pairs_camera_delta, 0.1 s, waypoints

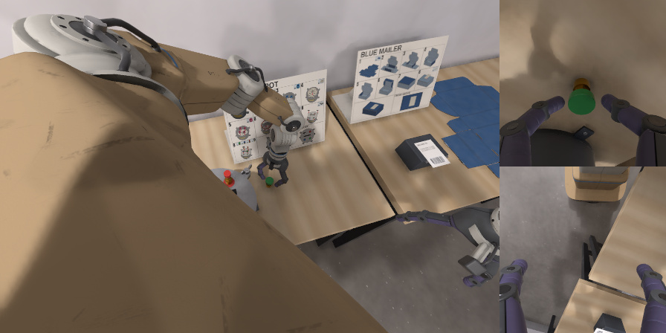R 369 160 429, 0 50 87, -57 -71 41, 126, tips 0 -74 146, 0 74 147. L 78 53 832, -10 64 77, 85 45 -27, 43, tips 0 30 146, 0 -29 146. Base. Head 55 60. Camera 792, 0 -50 -87

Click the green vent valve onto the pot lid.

R: position x=+0 y=+0 z=-1 rotation rx=+0.1 ry=+0.0 rz=+0.0 | L: position x=-1 y=+1 z=+0 rotation rx=-0.2 ry=+0.1 rz=-0.1 grip=-7 thumb thumb_x=+0 thumb_y=-4 thumb_z=+0 index index_x=+0 index_y=+4 index_z=+0 | base forward=+1 left=+0 turn_left=+0.0 | head pan=-0.3 tilt=+0.0
